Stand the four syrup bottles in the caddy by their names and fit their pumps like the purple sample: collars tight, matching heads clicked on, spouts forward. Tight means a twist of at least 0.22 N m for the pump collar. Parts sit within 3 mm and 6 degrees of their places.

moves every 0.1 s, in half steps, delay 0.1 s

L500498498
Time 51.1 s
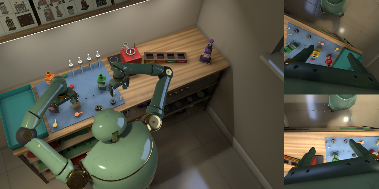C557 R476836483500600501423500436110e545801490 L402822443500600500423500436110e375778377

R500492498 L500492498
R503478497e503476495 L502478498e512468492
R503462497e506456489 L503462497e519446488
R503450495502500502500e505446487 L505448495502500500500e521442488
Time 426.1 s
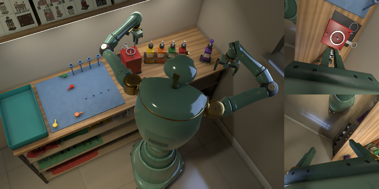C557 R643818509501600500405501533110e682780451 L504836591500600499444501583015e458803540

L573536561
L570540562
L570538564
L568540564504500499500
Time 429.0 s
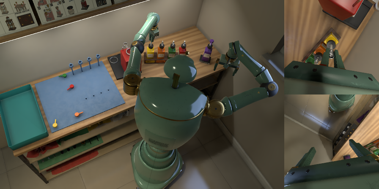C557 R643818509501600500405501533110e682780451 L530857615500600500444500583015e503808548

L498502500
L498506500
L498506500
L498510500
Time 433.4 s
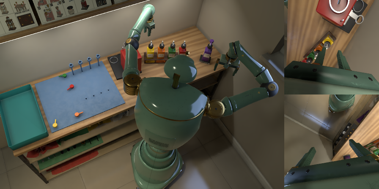C557 R643818509501600500405501533110e682780451 L511835613500600501438499579037e488801549

L376494487498490500504
L375504483498490500500
L376508479498490500505
L379508474498490500500
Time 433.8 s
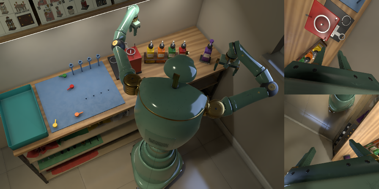C557 R643818509501600500405501533110e682780451 L484836609501600500432500574044e467803543

L381512466500488502503
L385516456500488502500
L391520446498488500503
L398524435498488500500
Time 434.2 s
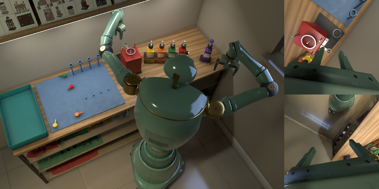C557 R643818509501600500405501533110e682780451 L459840598500600500426500567050e448806532

L406526426500488500500
L414530416500488500500
L423532410498488500500
L431536403498488500500
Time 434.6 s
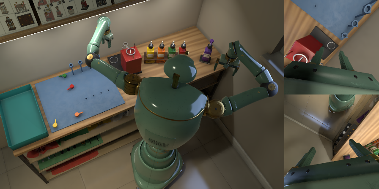C557 R643818509501600500405501533110e682780451 L442846582499600501421499561050e429805512

L436538400498488500506
L436536398498486500500
L438538399498486498496
L438538400500488498500e482458402
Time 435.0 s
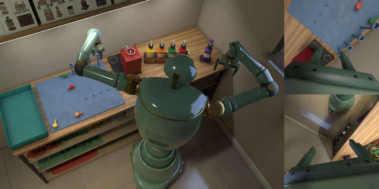C557 R643818509501600500405501533110e682780451 L428854560499600500415499553052e420794488

L438538400500488500500e490468406
L438538399498488500500e496474413
L436538398498486498500e502480416
L438536400500486498500e505488419
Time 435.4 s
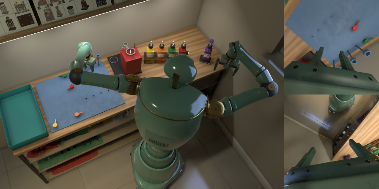C557 R643818509501600500405501533110e682780451 L414863537500600500410500544052e419788468

L440536401500488500500e508494424
L438538399498488502500e509502428
L438536400498488500500
L438536400500490500500
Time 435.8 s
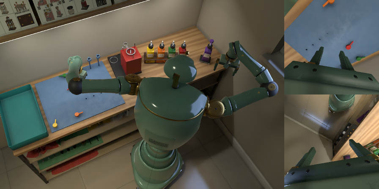C557 R643818509501600500405501533110e682779451 L400872515500600500406500535052e421788452

L438536400500490500500
L436538398500488502500e516524444
L438538399500488502500e515532450
L438536400500490500500e513534458
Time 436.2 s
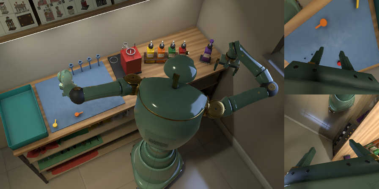C557 R643818509501600500405501533110e682780451 L385881490500600500404500526052e424793440

L436536398500490500500e512536466
L438536400498490502500e510540473
L439536403498492502500
L441536405500492502500
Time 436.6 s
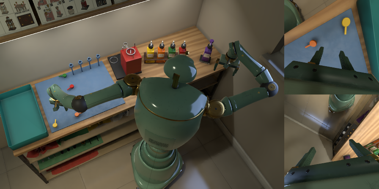C557 R643818509501600500405501533110e682779451 L371890467501600500402501520052e427802434

L445532412500492502500
L456524431
L469516454500498502500
L482508478
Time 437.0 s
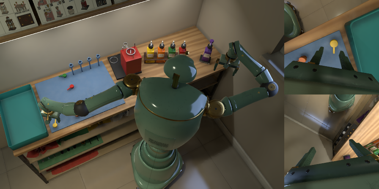C557 R643818509501600500405501533110e682779451 L363895453501600500401501516052e427811434

hold
hold
hold
hold
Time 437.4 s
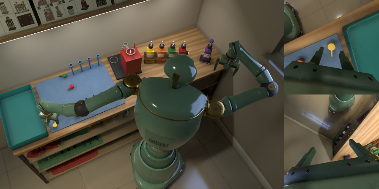C557 R643818509501600500405501533110e682779451 L363895453500600500401500517052e427812435

hold
L500510500
L500524500
L500540500
L500550498498500500495
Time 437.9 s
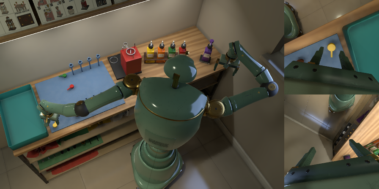C557 R643818509501600500405501533110e682779451 L363899454500600500401500516052e427816436

L500546500
L500536502
L500520500
hold
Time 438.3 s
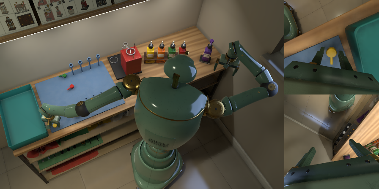C557 R643818509501600500405501533110e682779451 L363908454500600499401501516047e426822440

hold
L500498498500500500490
hold
L500500500
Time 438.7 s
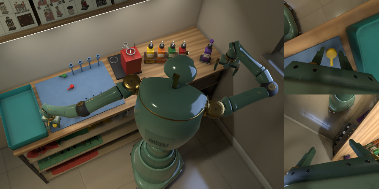C557 R643818509501600500405501533110e682779451 L363909453500600499401500516037e426822440

hold
hold
L500500500500500500463
hold
hold
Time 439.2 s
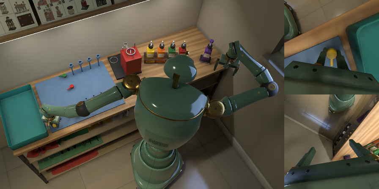C557 R643818509501600500405501533110e682779451 L363909454500600499401500516030e426822440

hold
L502476500500502500500
L507452508500506500500
L526442532502512500500
L545442559502520500500
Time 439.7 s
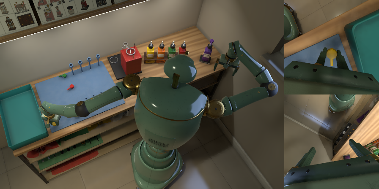C557 R643818509501600500405501533110e682779451 L365900457499600500402499521030e427814435

L554446571500526498500e501428486
L557448576500530498500e495422503
L557448578500530498500e492418519
L559448578500532498500e493430523
